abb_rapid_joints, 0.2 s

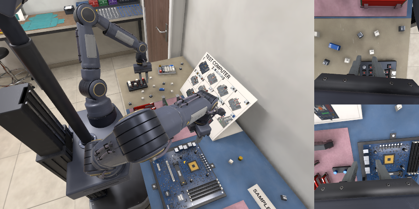R joints 11 26 25 98 -33 66 29, 461 -198 132, 0 0 -100, -2 -100 0, 47. L joints 36 14 17 113 -13 54 -108, 361 308 81, -3 -24 -97, -99 11 1, 28. Torso joints 505. Base. Camera 189 -512 770, 20 64 -74, 95 -32 -2
T_ROB_R: MoveAbsJ [10.9,26.2,24.6,98.2,-33.3,66.0,28.7], vmax, fine, tool0;
T_ROB_R: g_MoveTo 46.6;
T_ROB_L: MoveAbsJ [35.9,14.2,16.9,113.2,-13.0,53.6,-107.8], vmax, fine, tool0;
T_ROB_L: g_MoveTo 27.7;
Set_torso [505.4];
Set_base [0.0,0.0,0.0];

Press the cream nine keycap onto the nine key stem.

T_ROB_L: MoveAbsJ [27.5,23.0,18.2,104.0,-17.8,56.0,-99.5], vmax, fine, tool0;
Set_base [0.0,-0.1,0.0];
